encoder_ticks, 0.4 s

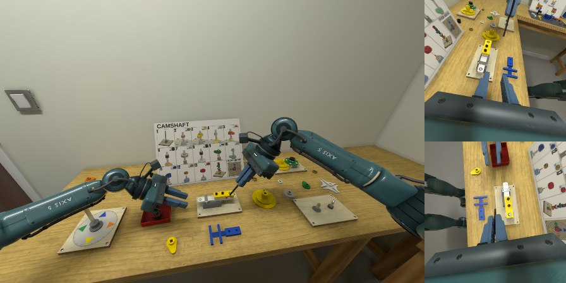R joints 73 40 -60 98 -81 87 -50, 470 -99 986, -5 49 -87, 97 24 8, 4. L joints 56 56 -66 107 -67 46 -52, 452 91 923, 11 -84 -53, -99 -14 0, 26. Torso joints 358. Base. Camera 121 -1 1315, 89 -1 -46, -1 -100 0
2878,2503,1362,3159,1123,3040,1483,4,2690,2683,1294,3271,1288,2574,1460,26,358,0,0,2048

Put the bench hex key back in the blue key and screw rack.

2848,2520,1386,3162,1147,3034,1284,0,2690,2682,1294,3270,1288,2574,1460,26,358,0,0,2048
